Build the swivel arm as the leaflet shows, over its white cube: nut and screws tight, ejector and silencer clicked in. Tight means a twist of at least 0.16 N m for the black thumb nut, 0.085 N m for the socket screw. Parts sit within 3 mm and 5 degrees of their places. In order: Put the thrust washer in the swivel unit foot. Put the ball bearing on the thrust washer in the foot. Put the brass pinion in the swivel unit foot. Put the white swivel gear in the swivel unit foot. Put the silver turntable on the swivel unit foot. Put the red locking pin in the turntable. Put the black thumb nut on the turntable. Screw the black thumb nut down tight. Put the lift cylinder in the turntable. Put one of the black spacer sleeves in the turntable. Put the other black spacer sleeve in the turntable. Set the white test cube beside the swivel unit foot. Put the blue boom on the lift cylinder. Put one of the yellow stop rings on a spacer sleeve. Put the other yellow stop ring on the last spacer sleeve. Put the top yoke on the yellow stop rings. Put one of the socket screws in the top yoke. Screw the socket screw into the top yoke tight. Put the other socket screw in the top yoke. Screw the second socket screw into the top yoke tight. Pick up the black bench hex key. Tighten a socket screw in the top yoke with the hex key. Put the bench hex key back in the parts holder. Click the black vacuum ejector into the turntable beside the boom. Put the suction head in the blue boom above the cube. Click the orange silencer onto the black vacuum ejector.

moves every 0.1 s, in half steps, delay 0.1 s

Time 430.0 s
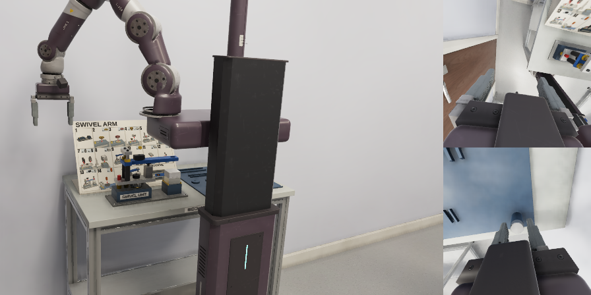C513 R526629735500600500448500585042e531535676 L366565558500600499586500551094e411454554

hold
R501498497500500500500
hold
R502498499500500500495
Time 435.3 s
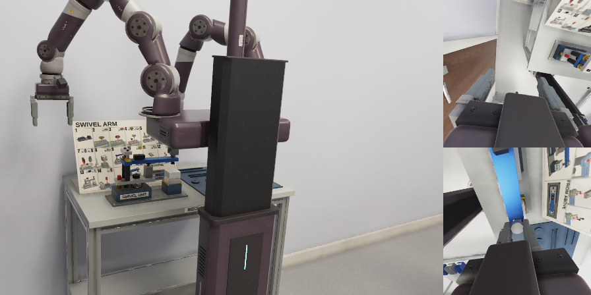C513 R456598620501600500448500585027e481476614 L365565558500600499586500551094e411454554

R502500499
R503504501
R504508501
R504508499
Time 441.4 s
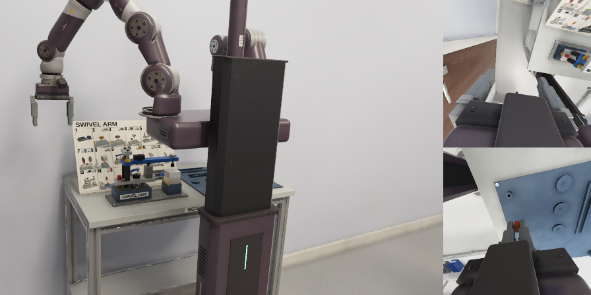C513 R502614633501600502449499586014e496487639 L365565558500600499586500551094e411455554

R415446464
R415446464
R414446466e474450437 Le499500498
R412446467e484456442
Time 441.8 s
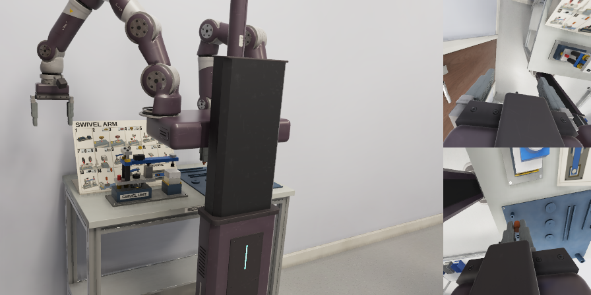C513 R485604626500600501449500586014e490478626 L366565558500600499586500551094e411455554

R412450467e495464443
R410450466
R408458462
R406468461
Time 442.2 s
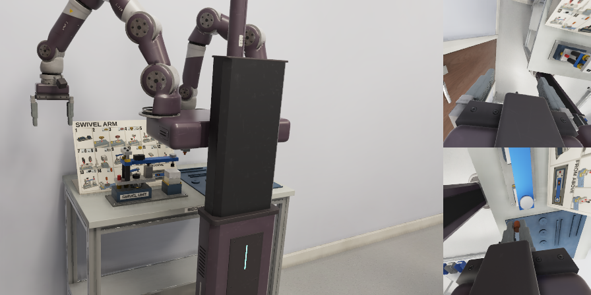C513 R466593619501600501449500586014e487470614 L366565558500600499586500551094e411455554

R401478460
R400484461
R400488461
R404490461
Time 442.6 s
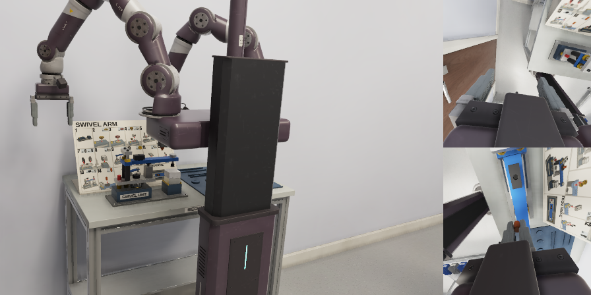C513 R442588609501600500449500586014e479472605 L365565558500600499586500551094e412454554

R414498464501500502500
R430508469
R460516482
R487516494
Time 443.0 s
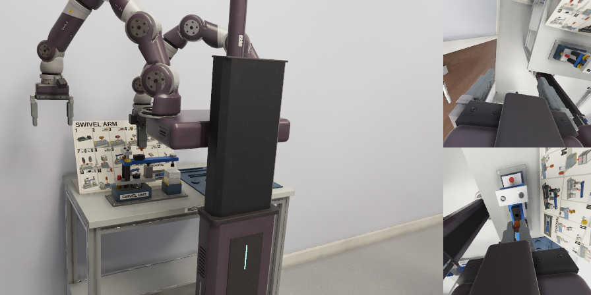C513 R427590602501600501449500586014e472479601 L365565558500600499586500551094e412454554

hold
R503502501
hold
hold
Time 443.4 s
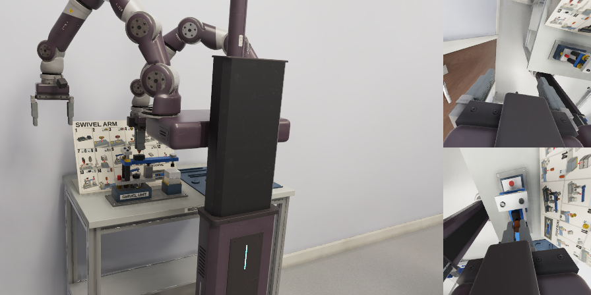C513 R427591602501600501449500586014e471480601 L366565558500600499586500551094e412454554

hold
hold
R504504499
R504510499
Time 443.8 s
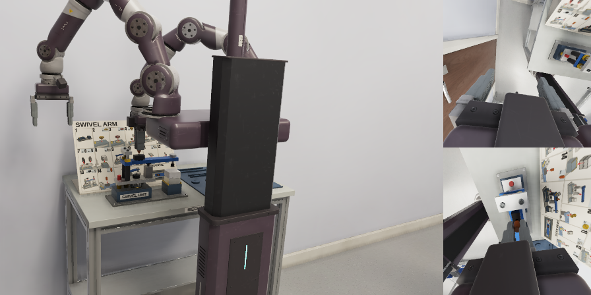C513 R426591602500600501449500586014e471480601 L365565558500600499586500551094e412454554

R504514499
R502514499
R502512499
R504510501
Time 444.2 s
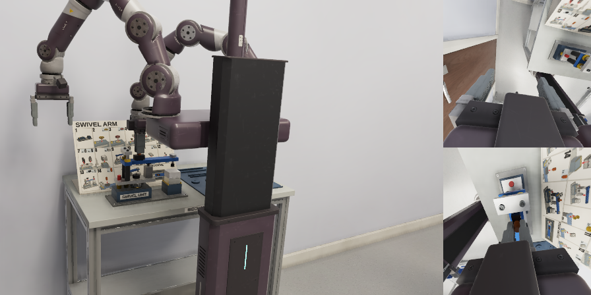C513 R426595602501600501449500586014e470482601 L365565558500600499586500551094e412454554

R504510501
hold
hold
R504504501
R504500501
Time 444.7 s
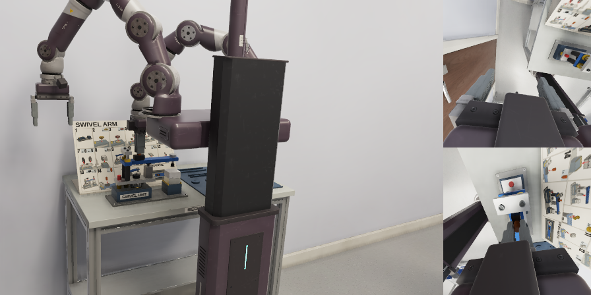C513 R427595602500600501449500586014e470483601 L366565558500600499586500551094e411455554

hold
hold
R504500499502500499514
R504500499502500499509
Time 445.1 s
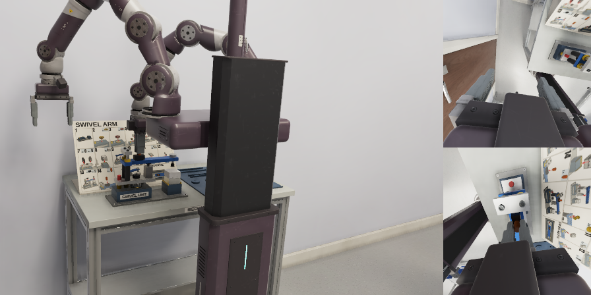C513 R427595602500600500449500586015e470483601 L366565558500600499586500551094e412454554

hold
hold
R503494501
R503476501
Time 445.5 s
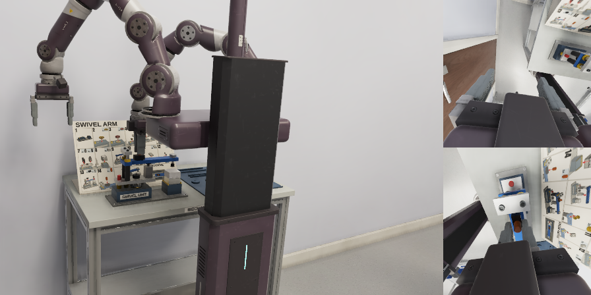C513 R427595602501600501449499586023e470483601 L365565558500600499586500551094e412454554

R509454501498500501500
R538448517
R571450535500500500540
R595454543500500500540
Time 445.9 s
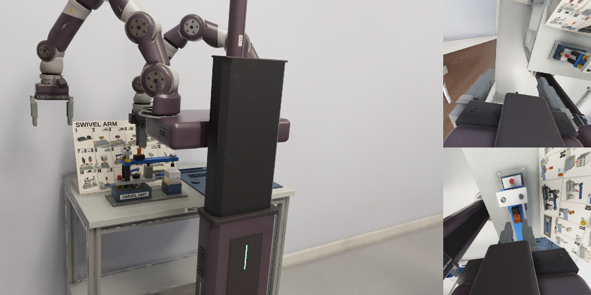C513 R430587604500600500449500586023e474476602 L365565558500600499586500551094e412454554

R603458547500500500540
R588466539499500498532
R565474530
R537486515
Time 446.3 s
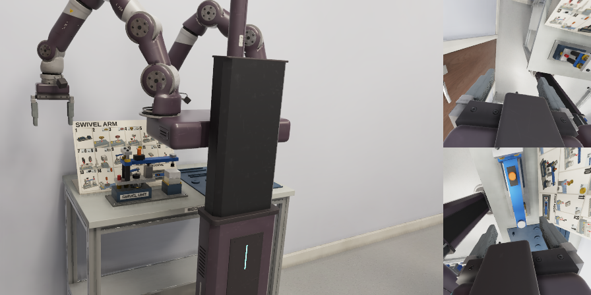C513 R451578614499600500448500586094e491462608 L366564558500600499586500551094e411455554

hold
hold
R503500501
hold
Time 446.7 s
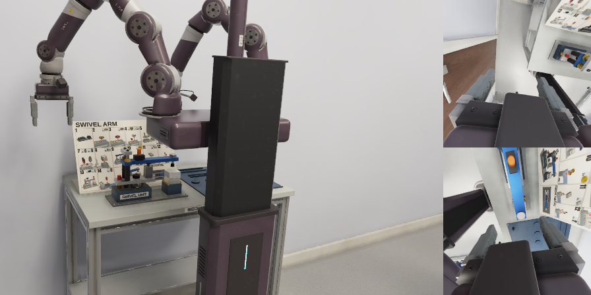C513 R453577615500600500448500586094e492462608 L365565558500600499586500551094e411455554

hold
hold
hold
hold
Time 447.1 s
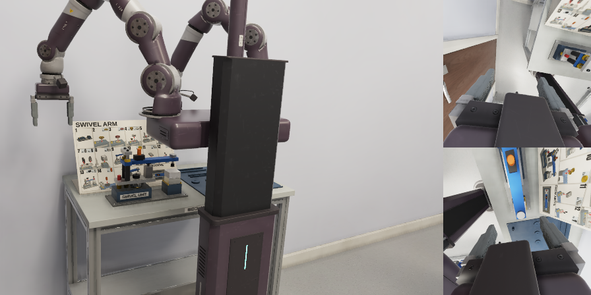C513 R454577616500600500449500586094e492462608 L366565558500600499586500551094e411455554

hold
hold
hold
hold
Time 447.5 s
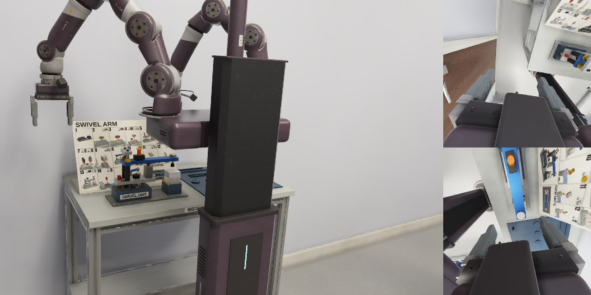C513 R453577616500600500448500586094e492462608 L365565558500600499586500551094e411455554

hold
hold
hold
hold
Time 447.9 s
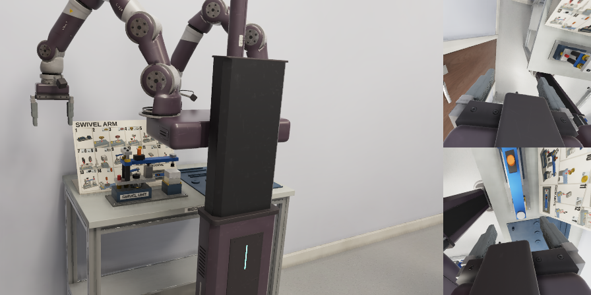C513 R453577616500600500448500586094e492462608 L366565558500600499586500551094e411455554

done
